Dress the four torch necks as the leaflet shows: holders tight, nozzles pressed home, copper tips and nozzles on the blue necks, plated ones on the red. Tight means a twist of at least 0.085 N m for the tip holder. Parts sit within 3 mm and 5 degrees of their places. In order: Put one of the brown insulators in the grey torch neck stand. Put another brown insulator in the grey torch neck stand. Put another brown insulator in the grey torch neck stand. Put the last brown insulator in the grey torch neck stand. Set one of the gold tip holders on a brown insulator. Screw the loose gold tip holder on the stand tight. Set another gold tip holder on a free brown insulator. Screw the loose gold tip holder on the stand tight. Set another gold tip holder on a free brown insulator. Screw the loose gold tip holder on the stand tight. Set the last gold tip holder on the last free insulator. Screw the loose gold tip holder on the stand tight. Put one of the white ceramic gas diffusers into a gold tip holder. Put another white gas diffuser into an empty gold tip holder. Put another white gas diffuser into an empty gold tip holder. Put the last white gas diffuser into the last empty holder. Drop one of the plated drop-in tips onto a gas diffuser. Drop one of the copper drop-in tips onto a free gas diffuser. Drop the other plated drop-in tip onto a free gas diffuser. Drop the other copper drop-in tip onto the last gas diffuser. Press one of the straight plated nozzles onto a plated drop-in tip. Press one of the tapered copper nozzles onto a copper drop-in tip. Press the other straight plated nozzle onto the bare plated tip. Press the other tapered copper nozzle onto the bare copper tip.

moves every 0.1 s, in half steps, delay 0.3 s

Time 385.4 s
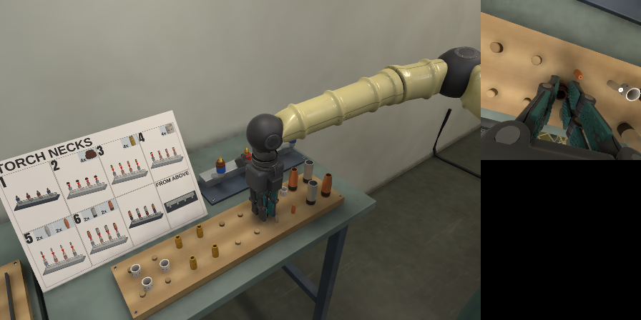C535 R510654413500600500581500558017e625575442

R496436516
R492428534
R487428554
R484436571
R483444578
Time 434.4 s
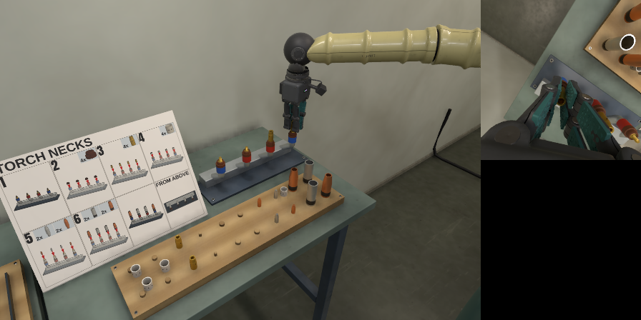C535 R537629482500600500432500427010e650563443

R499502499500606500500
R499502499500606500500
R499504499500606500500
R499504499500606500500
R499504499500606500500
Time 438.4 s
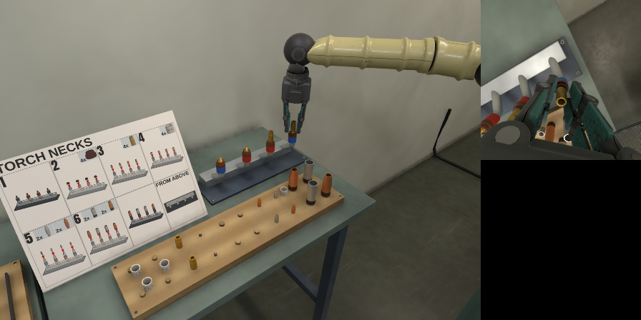C535 R537629482500600500600500491022e651573445

R499498499500476500500
hold
R499500499
R499500499501520501500
R499500499500560500500e500498500
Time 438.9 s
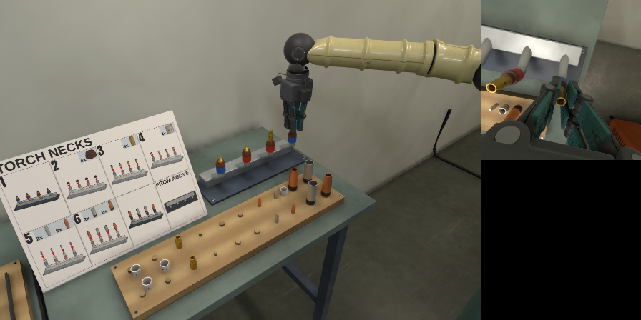C535 R537629482500600500587500550011e652575446

R499500499500592500500
R499500499500602500500
R499500499500604500500
R499500499500604500500
R499500499500604500500e499492499
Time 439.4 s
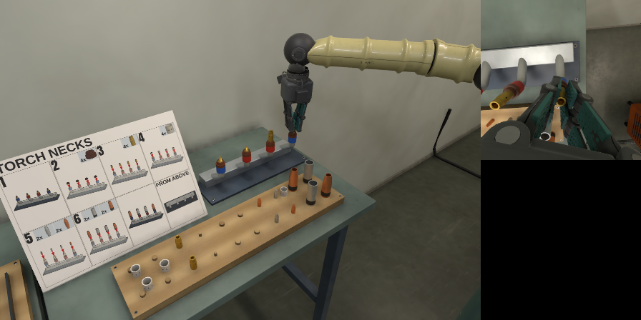C535 R537629482500600500599500513011e652574446

R499500499500604500500
R499500499500602500500
R499500499500602500500
R499500499500604500500
R499500499500604500500
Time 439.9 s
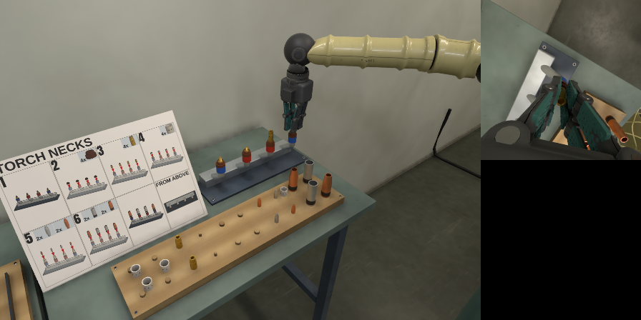C535 R537629482500600500566500425011e651571445

R499500499500604500500
R499500499500604500500e497490497
R499500499500604500500
R499502499499604501500
R499502499499604501500
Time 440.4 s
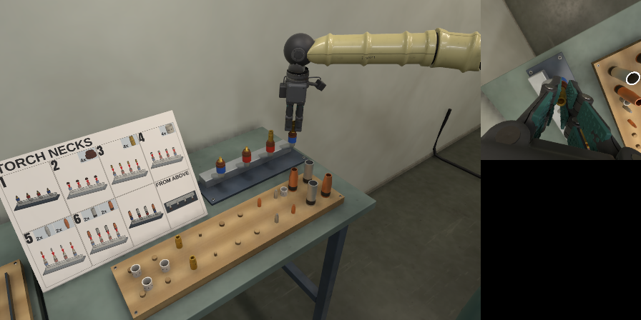C535 R537629482500600500475500403011e651565443

R499502499500604500500
R499502499500604500500
R499502499500604500500
R499502499500602500500
R499502499500604500500e496482493
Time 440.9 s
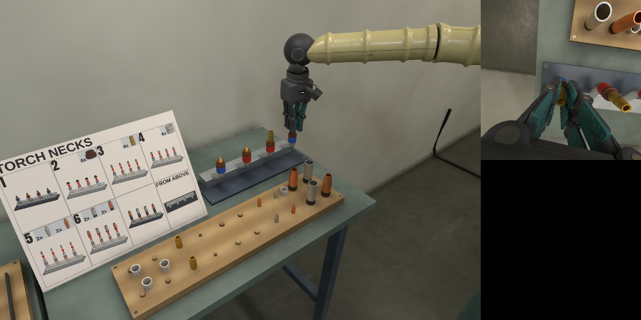C535 R537629482500600500406500466011e650561442

R499502499500604500500
R499502499500604500500
R499502499500604500500
R499502499500598500500
R499502499500582500500
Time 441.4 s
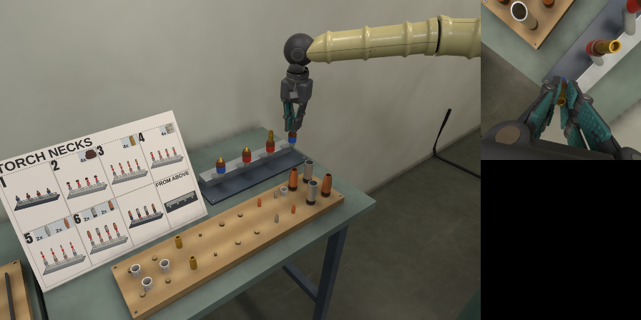C535 R537629482500600500420500559011e648555440

R499502499500562500512
R499502499500534500500
hold
hold
hold
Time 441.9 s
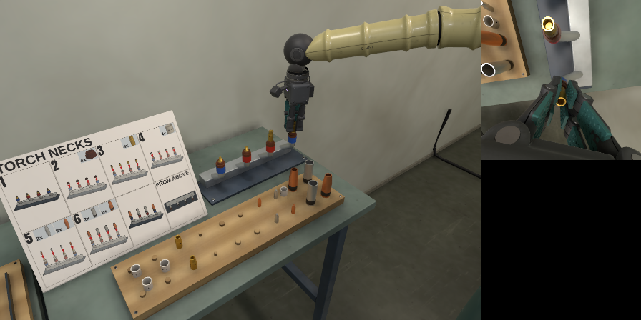C535 R537629482500600500488500599012e646548437

hold
hold
R500500500500456500500e509520508
R500500500500410500500
R501500501500394500500
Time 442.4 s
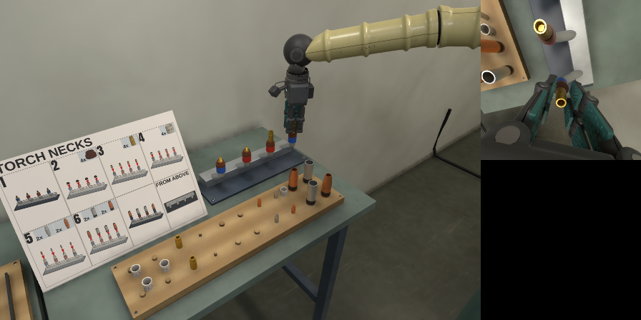C535 R537630482500600500493500600023e646548437

R500500500500394500500
R499498499500394500500
R499500499500392500500
R500500500500394500500
R500500500500396500500
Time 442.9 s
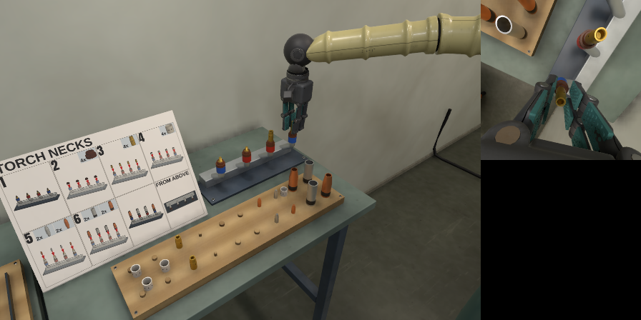C535 R537630482500600500422500562023e648554439

R499500499500398500500
R499500499500398500500e509528508
R500500500500398500500
R500502500500398500500
R499500499500398500500
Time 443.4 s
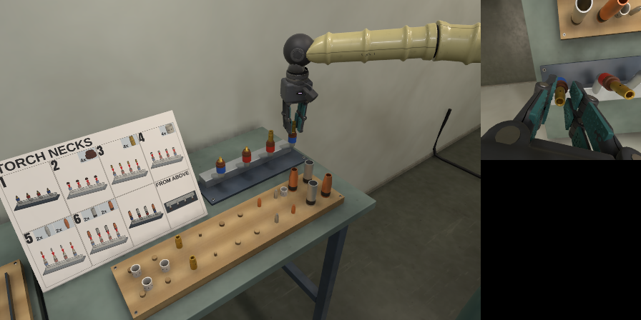C535 R537630482500600500405500470023e649560442

R499500499500398500500
R500498500500398500500
R500498500500398500500
R499500499500398500500
R500502500500398500500
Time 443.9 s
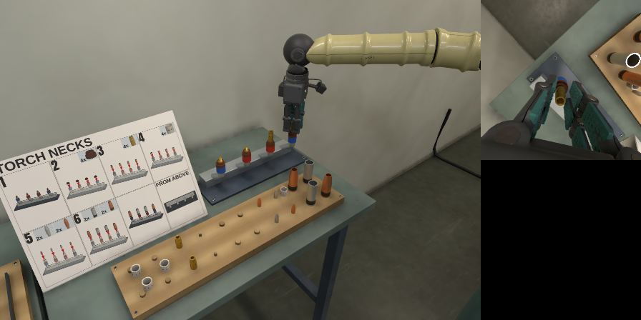C535 R537630482500600500470500405023e651566443

R500500500500398500500e507522504
R500498500500398500500
R501500499500398500500
R499500499500398500500
R499500499500398500500
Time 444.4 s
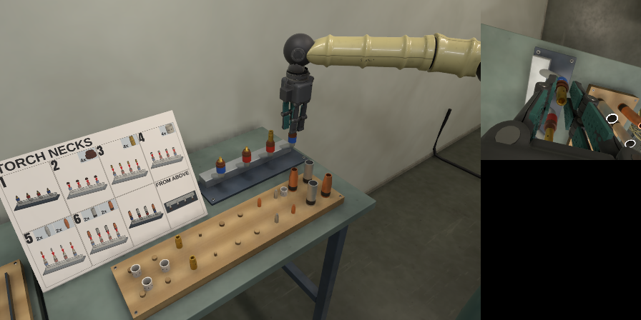C535 R537630482500600500561500421023e651570445

R499498499500398500500
R500500500500398500500
R500500500500398500500e503518503
R500500500500398500500
R500500500500412500500
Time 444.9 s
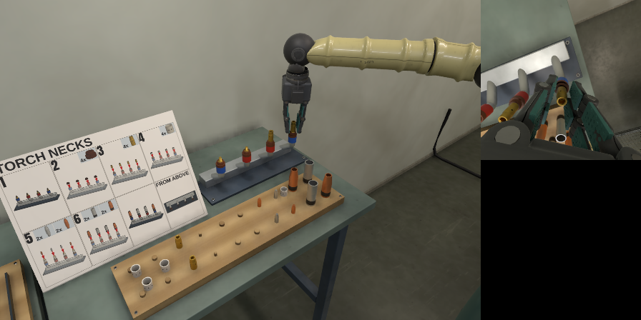C535 R537630481500600500600500505023e651574445

R499500499500430500477
R499500499501456501500
R500500500501482501500
R499498499500496500500
R499498499500502500500
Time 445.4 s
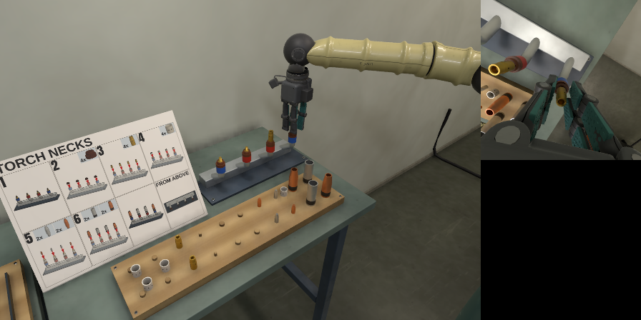C535 R537630482500600500566500575018e651577446

R499498499500532500500
R499498499500572500500
R499498499500596500500e501494499
R499498499500602500500
R499498499500602500500
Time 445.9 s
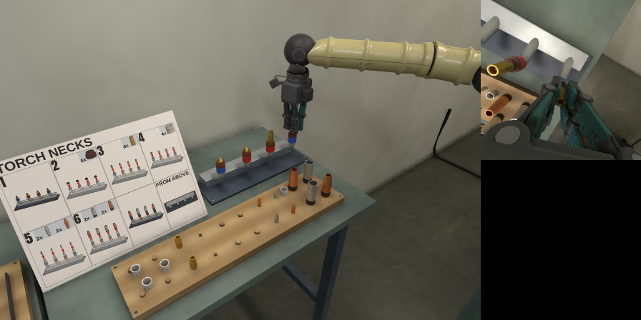C535 R537630482500600500575500566011e652577446

R499498499500600500500
R499500499499602501500
R499500499499602501500
R499500499500602500500e499492499
R499500499500602500500
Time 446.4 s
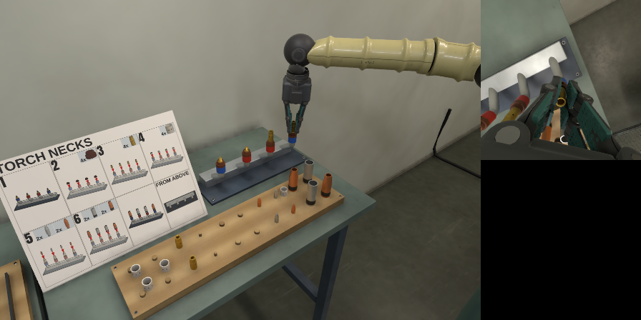C535 R537630482500600500597500477011e652574445

R499500499499602501500
R499500499499602501500
R499500499500602500500
R499500499500602500500
R499500499500602500500e499486496
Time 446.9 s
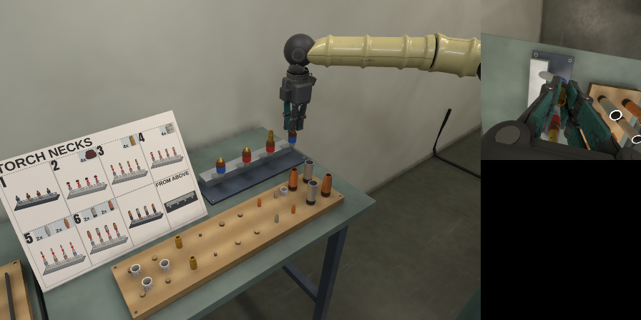C535 R537630482500600500537500407011e651570445

R499500499500602500500
R499500499500602500500
R499500499500602500500
R499500499500602500500e499486496
R499500499500602500500
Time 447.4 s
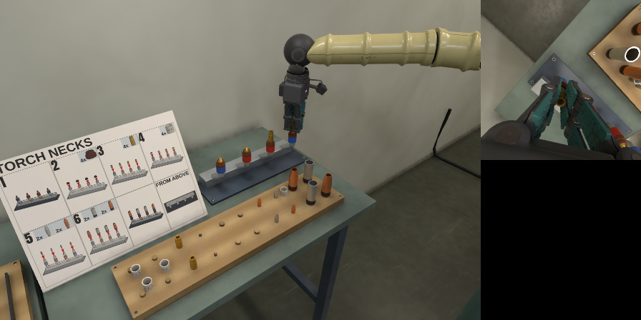C535 R537630482500600500445500417011e651565443

R499500499500602500500
R499500499500602500500
R499500499500602500500
R499500499500602500500
R499500499500606500500
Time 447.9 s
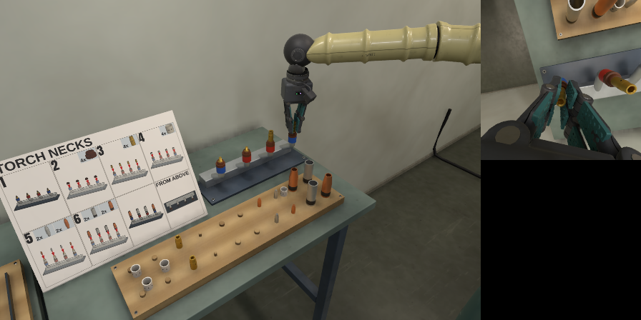C535 R537630482500600500400500498011e650560442

R499500499500608500500e494480492
R499500499500606500500
R499500499500598500500
R499500499500580500500
R499500499500556500512
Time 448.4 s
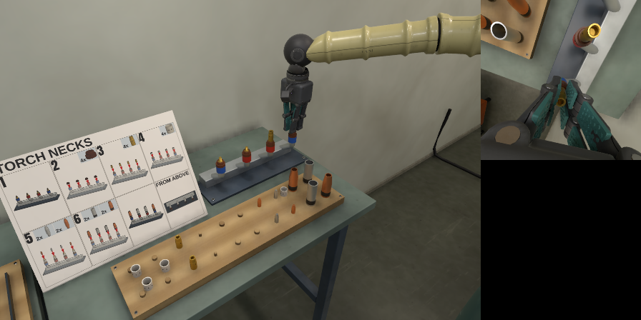C535 R537630482500600500443500582011e648554439

R499500499500528500500
R500500500
hold
hold
hold
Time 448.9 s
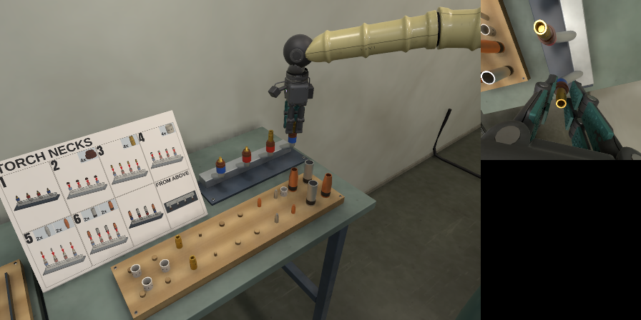C535 R537630481500600500493500600023e646549437

R500498500500456500500
R500498500500414500500
R500500500500398500500
R500502500500396500500
R499500499500396500500e510532513
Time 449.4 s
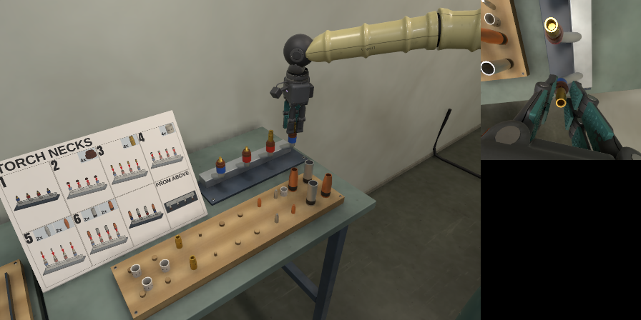C535 R537630482500600500471500596023e647550438

R499500499500398500500
R500500500500396500500
R500500500500396500500
R499498499500396500500
R500500500500396500500
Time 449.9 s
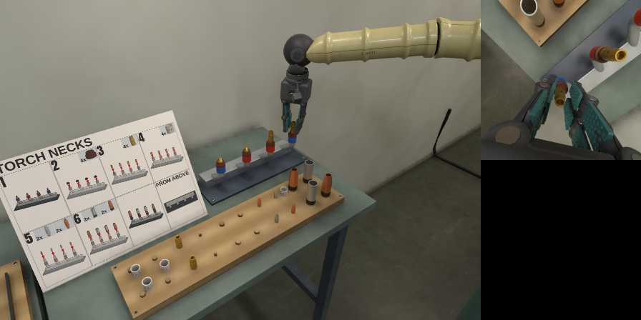C535 R537630482500600500405500530023e649557441

R500500500500398500500
R499500499500396500500
R499498499500396500500e504524507
R500500497500396500500
R500502500501396501500
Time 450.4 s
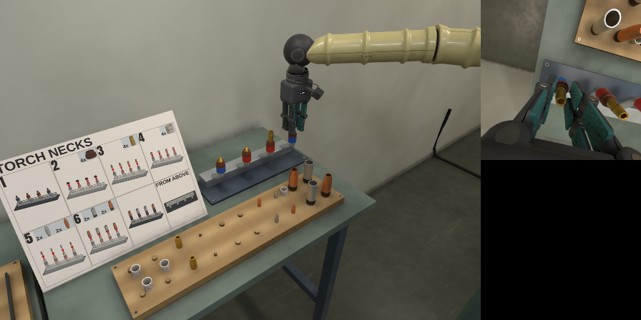C535 R537630482500600500422500438023e650563443

R500500500500398500500
R500500500500396500500
R499500499500396500500
R500500500500396500500
R500500500500396500500e501520504
